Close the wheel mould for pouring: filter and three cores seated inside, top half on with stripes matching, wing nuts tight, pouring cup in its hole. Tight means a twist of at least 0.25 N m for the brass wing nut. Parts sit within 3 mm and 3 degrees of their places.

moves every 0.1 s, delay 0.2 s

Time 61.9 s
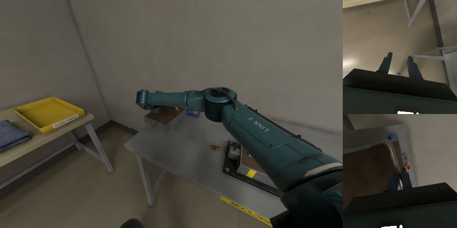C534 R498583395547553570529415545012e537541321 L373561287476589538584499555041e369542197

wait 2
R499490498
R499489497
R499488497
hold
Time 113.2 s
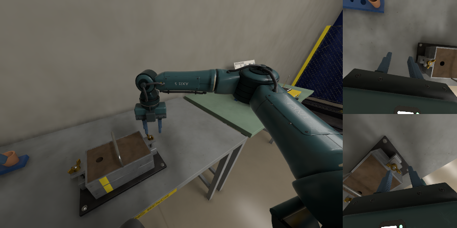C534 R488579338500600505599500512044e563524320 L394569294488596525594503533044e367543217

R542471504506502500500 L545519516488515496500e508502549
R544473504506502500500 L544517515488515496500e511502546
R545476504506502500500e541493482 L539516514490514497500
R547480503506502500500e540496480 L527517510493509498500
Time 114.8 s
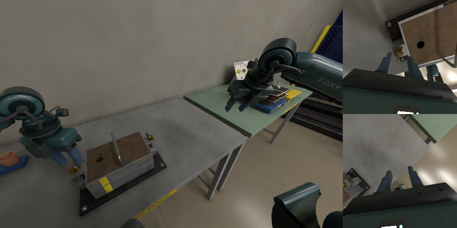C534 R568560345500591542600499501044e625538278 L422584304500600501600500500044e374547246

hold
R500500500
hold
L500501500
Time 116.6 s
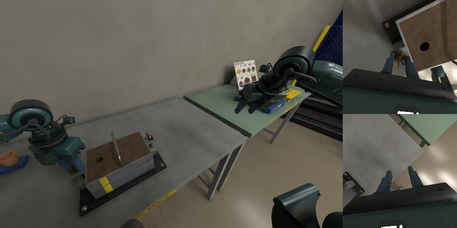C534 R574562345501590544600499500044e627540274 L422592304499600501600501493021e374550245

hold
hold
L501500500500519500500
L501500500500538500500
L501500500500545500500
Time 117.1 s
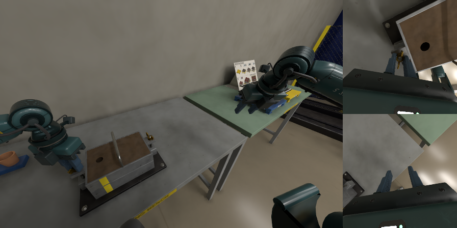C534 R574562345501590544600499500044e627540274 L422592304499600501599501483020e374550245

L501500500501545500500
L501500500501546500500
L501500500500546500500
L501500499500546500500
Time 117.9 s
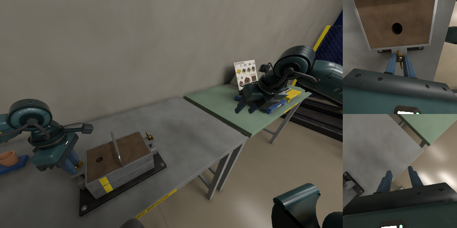C534 R574562345501590544600499500044e627540274 L422591304500600502503502400021e374549245

L501500499499521500500
L501500499499513500500
hold
hold
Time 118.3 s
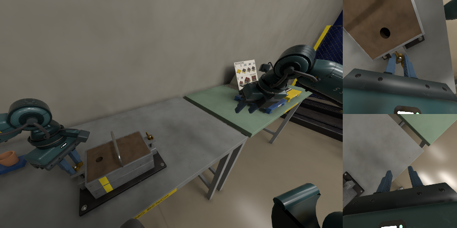C534 R574562345501590544600499500044e627540274 L422591304500600502481501402020e374549245

L501500499500503500524
hold
L500500499
hold
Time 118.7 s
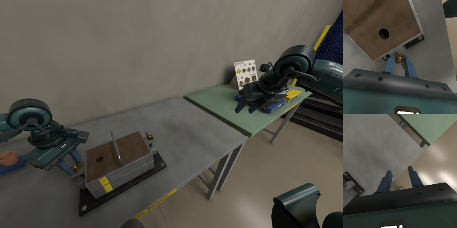C534 R574562345501590544600499500044e627540274 L422591304500600502479502402034e374549245

hold
hold
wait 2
L498488501500500500530
L494478502500498500500
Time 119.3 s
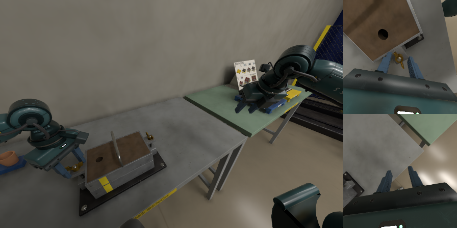C534 R574562345501590544600499500044e627540274 L422591304500600501478501403044e374549245

L483483505502488499500
L471495508505476497500
L462502509506470496500
L458504511506468496500
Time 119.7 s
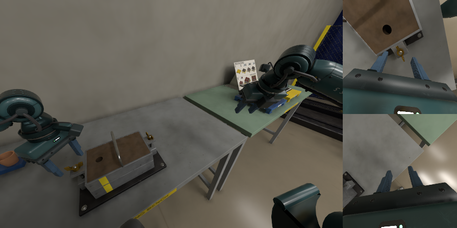C534 R574562345501590544600499500044e627540274 L417585305501600504490504401072e372547241

L458504512507467496500
L457504511507467496500
L456504511507468496500
L456504511507468497500e497498485
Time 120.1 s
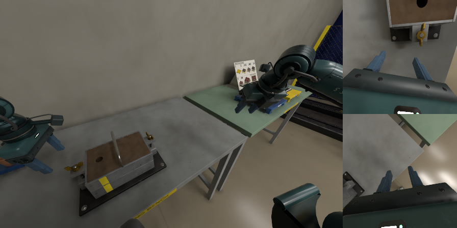C534 R574562345501590544600499500044e627540274 L399586310503599515538513408074e369548231

L456503511507468497500
L456503511507467496500
L456504511506467496500
L455504511506468496500
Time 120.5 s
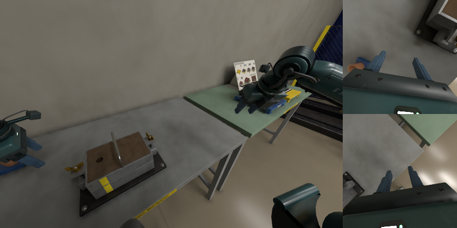C534 R574562345501590544600499500044e627541274 L380589315500597526577517438074e368549226

L456503511507468496500
L455503510507468497500
L455504510507468497500
L455504510507467496500
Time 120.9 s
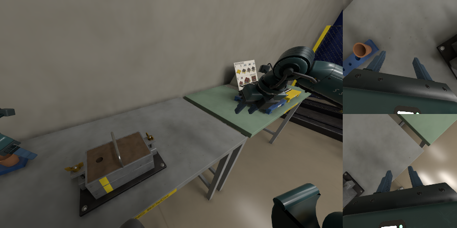C534 R574562345501590544600499500044e627540274 L358590320491594534599514490074e369550226

L455504510506467496500
L456504510506468497500
L459503509507468497500
L464504507507470497500
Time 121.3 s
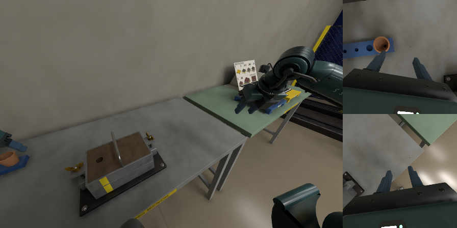C534 R574562345501590544600499500044e627540274 L338592324479591535592506539074e370551232

L475511505504481498500
L487517504501493500500
L496513502
L499505500
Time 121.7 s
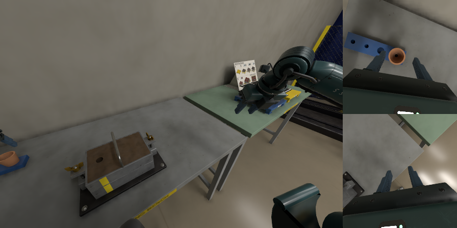C534 R574562345501590544600499500044e627540274 L327595327473590534577499564074e372553238

hold
hold
hold
L500509500
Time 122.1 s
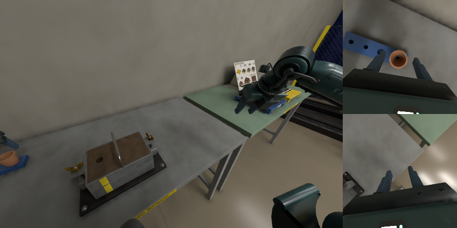C534 R574562345501590544600499500044e627540274 L327598327472590534577500564074e372553238

L500519499
L500522499
L500518499
L501510500
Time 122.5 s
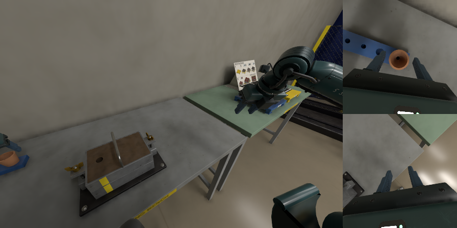C534 R574562345501590544600499500044e627540274 L326604326472590534577500564074e372555238

hold
hold
hold
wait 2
L500499499
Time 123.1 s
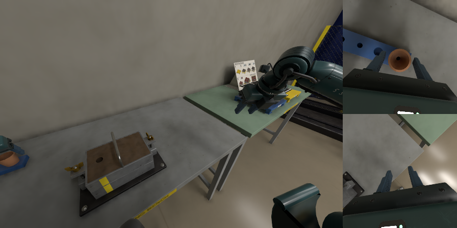C534 R574562345501590544600499500044e627540274 L327607327472590534577500564074e372556238

hold
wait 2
L500500500500500500474
hold
hold
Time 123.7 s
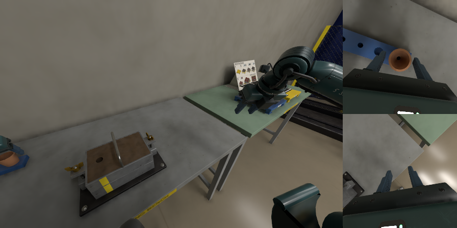C534 R574562345501590544600499500044e627540274 L327607326472590534577500564072e372556238

hold
hold
hold
hold
L500500500500500500490
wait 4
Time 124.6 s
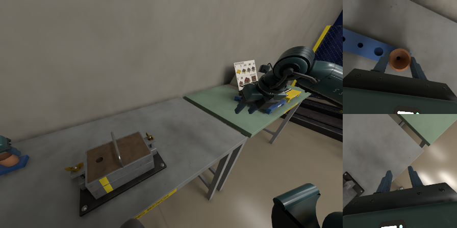C534 R574562345501590544600499500044e627540274 L327606326472590534577500564055e372556238

L501488500
L503476500
L514471499500504500500
L527472498500509500500e494488483
L536472497500512500500
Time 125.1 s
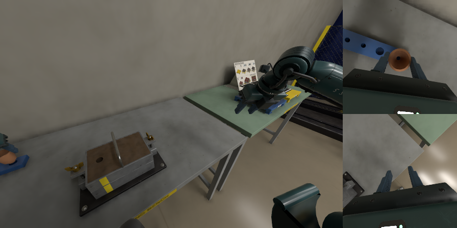C534 R574562345501590544600499500044e627540274 L329599326473590534578500562055e371554236

L542470496500513499500
L546471496500514499500
L547473496500514500500
L549476496500513500500
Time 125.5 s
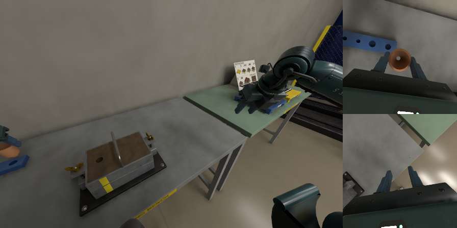C534 R574562345501590544600499500044e627540274 L347586324480590539589500546055e369549228

L551479496500513499500
L552484495499515499500
L554488495499516499500
L555493495500516499500
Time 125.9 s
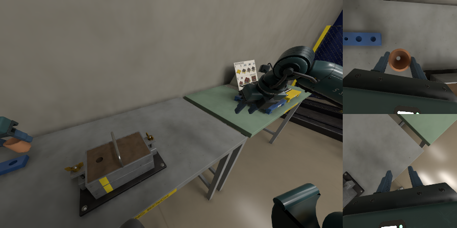C534 R574562345501590544600499500044e627540274 L371577322489590542597500525055e368547225

L555496495500516499500
L555498494500515500500e501499506
L555499494500514500500e501497508
L555500494500514499500
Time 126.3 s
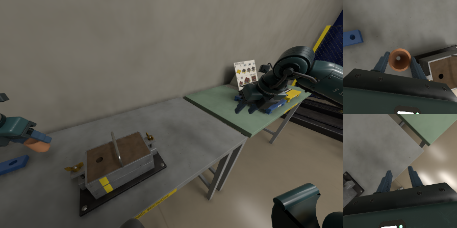C534 R574562345501590544600499500044e627540274 L395575319498590544600501502055e369547226

L555500494500515499500
L555500494500517499500
L554500494500518500500
L551499495500514500500
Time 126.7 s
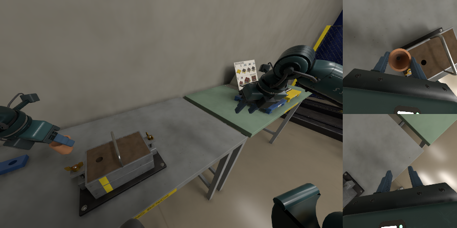C534 R574562345501590544600499500044e627540274 L415575317508590543598500482055e370547232

L546500495500508499500
L534506496500505499500
L520512497500504500500
L509509499
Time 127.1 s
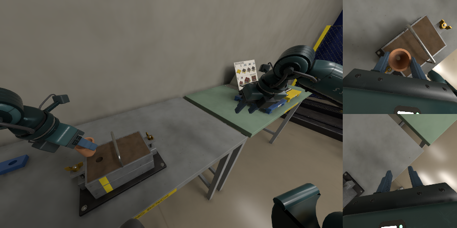C534 R574562345501590544600499500044e627540274 L435576314514590542595500468055e373548242

hold
hold
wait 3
L499503500
L499507500501501499500
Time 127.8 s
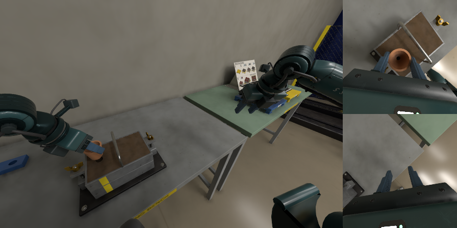C534 R574562345501590544600499500044e627540274 L437578314515590541594500466055e373549243

L500508500
L500507500
L500507500
L500507500
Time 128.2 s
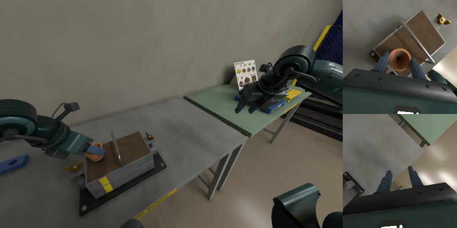C534 R574562345501590544600499500044e627540274 L437581314516589542594500465055e373551242

L500507500
L500506500
L501504500
hold
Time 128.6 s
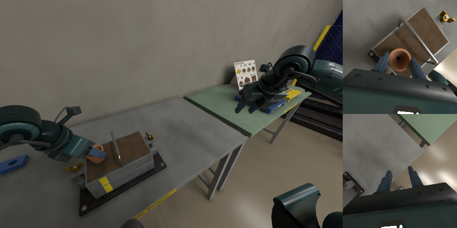C534 R574562345501590544600499500044e627540274 L437585314516589542594500465055e373552241

hold
hold
L500501500500500500520
hold
hold
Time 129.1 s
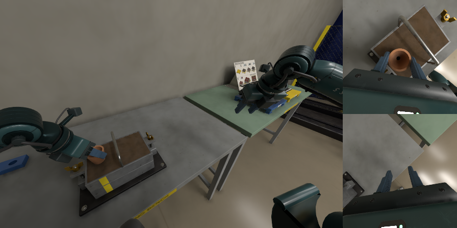C534 R574562345501590544600499500044e627540274 L437585314516589542594500465057e373552241

hold
hold
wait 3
L500488499
L500477497
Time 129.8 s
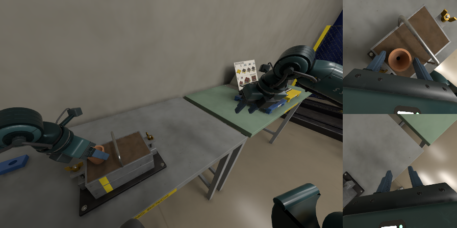C534 R574562345501590544600499500044e627540274 L437585314516589542594500465075e373552241

L501471491e498484498
L502470483
L502467477
L502466473
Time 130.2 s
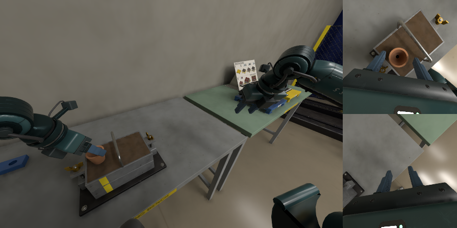C534 R574563345501590544600499500044e627540274 L437576311516589542594500465075e372547240

L502469475
L502476480
L501487489
hold
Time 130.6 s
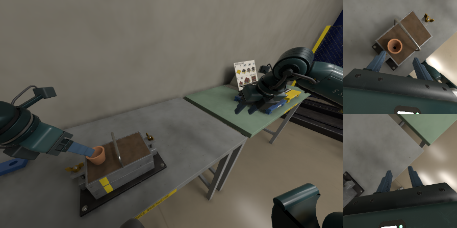C534 R574563345501590544600499500044e627541274 L438563300516589542594500465075e371542237

hold
hold
hold
hold
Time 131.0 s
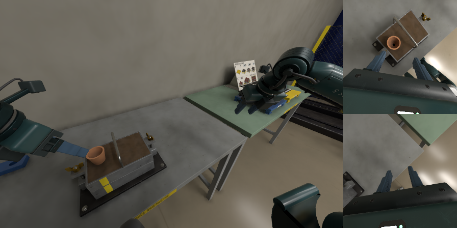C534 R574563345501590544600499500044e627541274 L438561299516589542594500465075e371541237

hold
hold
hold
hold
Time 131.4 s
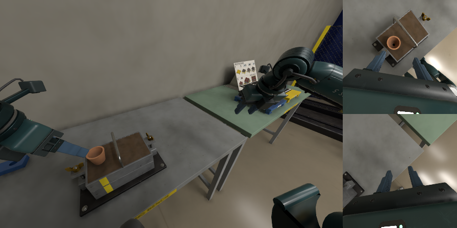C534 R574563345501590544600499500044e627541274 L438561299516589542594500465075e371541237

hold
hold
hold
hold
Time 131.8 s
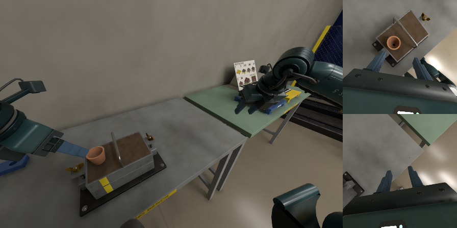C534 R574563345501590544600499500044e627541274 L438561299516589542594500465075e371541237

done
